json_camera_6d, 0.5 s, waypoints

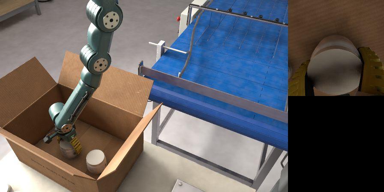R -346 241 1171, 0 74 68, -86 -34 37, 80. Base. Camera 1010, 0 -74 -68
{"arm": {"position": [-0.346, 0.241, 1.171], "rotation": [-0.504, 0.583, -0.637, -0.864, -0.343, 0.369], "gripper": 0.080}, "base": [0.000, 0.000, 0.000]}

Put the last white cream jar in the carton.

{"arm": {"position": [-0.346, 0.241, 1.170], "rotation": [-0.504, 0.583, -0.637, -0.864, -0.343, 0.369], "gripper": 0.092}, "base": [0.000, 0.000, 0.000]}
